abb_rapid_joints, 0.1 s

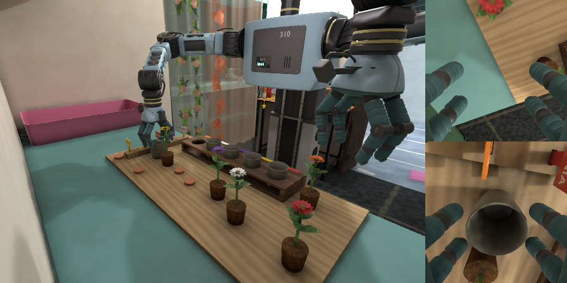R joints 93 53 -115 102 -93 67 39, 460 -247 75, -1 0 -100, -99 -17 0, 58, tips 19 -37 131, 19 37 131, -19 37 131, -19 -37 131. L joints 118 74 -114 107 -83 90 -84, 442 358 239, 1 0 -100, -44 -90 0, 58, tips 19 37 131, 19 -37 131, -19 -37 131, -19 36 131. Torso joints 710. Base. Camera 823 445 368, -64 -68 -36, -73 68 0
T_ROB_R: MoveAbsJ [93.0,53.5,-115.2,102.3,-93.0,67.3,39.5], vmax, fine, tool0;
T_ROB_R: g_MoveTo 58.0;
T_ROB_R: Set_thumb [18.9,-36.9,131.3];
T_ROB_R: Set_index [18.6,37.3,131.1];
T_ROB_R: Set_middle [-18.6,37.1,131.2];
T_ROB_R: Set_ring [-18.6,-37.0,131.1];
T_ROB_L: MoveAbsJ [118.0,74.3,-114.4,107.3,-82.5,89.9,-84.4], vmax, fine, tool0;
T_ROB_L: g_MoveTo 57.7;
T_ROB_L: Set_thumb [18.6,37.0,130.5];
T_ROB_L: Set_index [18.6,-36.8,130.6];
T_ROB_L: Set_middle [-18.6,-36.6,130.9];
T_ROB_L: Set_ring [-18.6,36.5,130.9];
Set_torso [709.8];
Set_base [0.0,0.0,0.0];

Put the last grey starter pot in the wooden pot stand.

T_ROB_R: MoveAbsJ [92.4,53.3,-115.4,102.1,-93.5,66.5,39.6], vmax, fine, tool0;
T_ROB_R: g_MoveTo 57.8;
T_ROB_R: Set_thumb [18.9,-37.1,131.3];
T_ROB_R: Set_index [18.6,37.4,131.0];
T_ROB_R: Set_middle [-18.6,36.8,131.6];
T_ROB_R: Set_ring [-18.6,-36.7,131.5];
T_ROB_L: g_MoveTo 58.1;
T_ROB_L: Set_thumb [18.6,37.2,130.6];
T_ROB_L: Set_index [18.6,-37.2,130.6];
T_ROB_L: Set_middle [-18.6,-37.0,130.9];
T_ROB_L: Set_ring [-18.6,36.8,131.0];
Set_base [-0.1,0.1,0.0];
